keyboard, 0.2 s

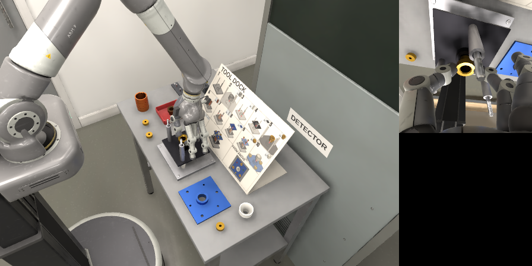R -66 854 731, -19 97 -17, 64 -1 -77, 29, tips 0 -27 175, 30 94 176, 0 25 178, -30 95 176. Base. Camera 1792, 0 75 66, 100 1 0

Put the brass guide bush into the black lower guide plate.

> f3 x15
